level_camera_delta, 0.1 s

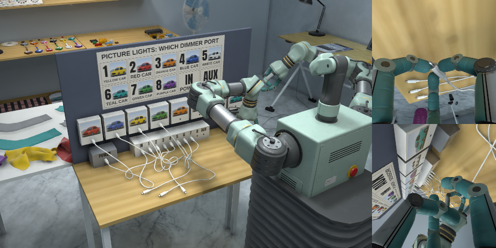R 353 662 1634, -69 72 6, 34 39 -86, 31, tips 0 29 103, 18 11 146, -18 10 146. L 259 818 1452, -8 99 8, -65 -12 75, 13, tips 0 16 132, 12 -7 132, -12 -8 132. Base. Camera 924, 0 47 88, 100 0 0

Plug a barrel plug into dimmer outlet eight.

R500500500500500500501t500500499i500500500m499500500 L485488511503517503497t500498498i500502499m500501500 B500500500
